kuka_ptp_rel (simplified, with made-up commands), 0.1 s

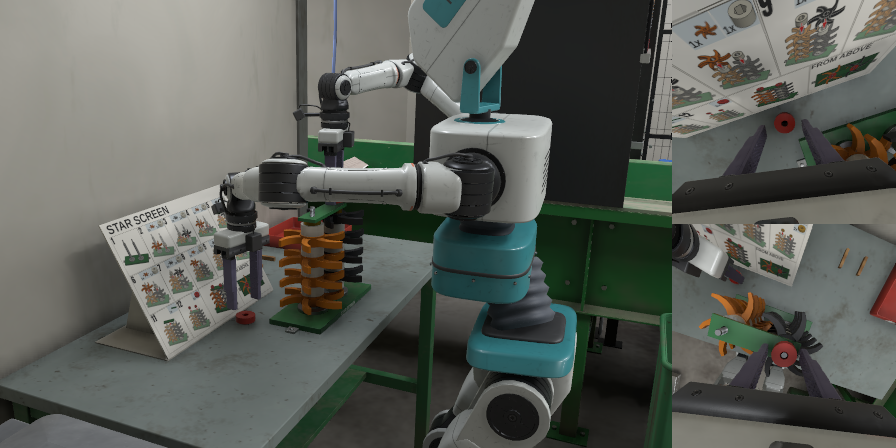R joints 125 26 -107 101 120 -84 61, 416 -85 259, 0 0 -100, 14 -99 0, 58. L joints 92 22 -105 73 96 -77 35, 548 130 60, 0 0 -100, -26 -97 0, 65. Torso joints 336. Base. Camera -137 1348 630, 34 -90 -27, -93 -36 1

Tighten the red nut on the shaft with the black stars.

R: PTP_REL {A1 -1.62, A2 0.39, A3 1.91, A4 -0.13, A5 -1.26, A6 -1.33, A7 -10.32}
L: PTP_REL {A1 -0.01, A2 -0.05, A3 0.00, A4 -0.07, A5 0.01, A6 -0.02, A7 -0.02}
